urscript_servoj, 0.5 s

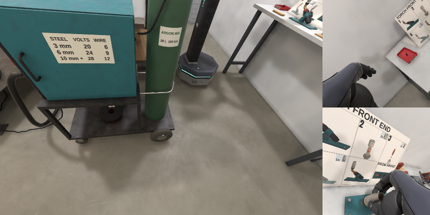R joints -8 44 24 92 -27 -94 7, 572 -320 1050, 1 0 -100, 84 -55 1, 15, tips 18 32 124, 20 63 125, 2 62 124, -10 43 56, -22 42 51. L joints -44 92 51 113 -69 -115 -64, 439 204 1231, 0 0 -100, -99 17 0, 96, tips 15 12 123, 21 -106 124, 4 -106 125, -13 -107 122, -28 -104 102. Torso joints 655. Base. Camera -824 -1504 1193, 17 60 -78, 98 -13 12
servoj([-0.1422, 0.7653, 0.4210, 1.6024, -0.4722, -1.6343, 0.1208]) # right
rq_move(214) # right
set_thumb([0.018, 0.032, 0.124]) # right
set_index([0.020, 0.063, 0.125]) # right
set_middle([0.002, 0.062, 0.124]) # right
set_ring([-0.010, 0.043, 0.056]) # right
set_little([-0.022, 0.042, 0.051]) # right
servoj([-0.7722, 1.6119, 0.8854, 1.9749, -1.2017, -1.9998, -1.1250]) # left
rq_move(0) # left
set_thumb([0.015, 0.012, 0.123]) # left
set_index([0.021, -0.106, 0.124]) # left
set_middle([0.004, -0.106, 0.125]) # left
set_ring([-0.013, -0.107, 0.122]) # left
set_little([-0.028, -0.104, 0.102]) # left
set_torso([0.655])
set_base([0.000, 0.000, 0.0000])

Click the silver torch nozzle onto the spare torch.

servoj([-0.1409, 0.7559, 0.4249, 1.5933, -0.4715, -1.6277, 0.1252]) # right
rq_move(254) # right
set_thumb([0.016, 0.073, 0.102]) # right
set_index([0.021, 0.044, 0.119]) # right
set_middle([0.005, 0.040, 0.112]) # right
set_ring([-0.011, 0.042, 0.056]) # right
servoj([-0.7746, 1.6103, 0.8860, 1.9700, -1.2002, -1.9964, -1.1185]) # left
set_base([0.000, 0.000, -0.0001])
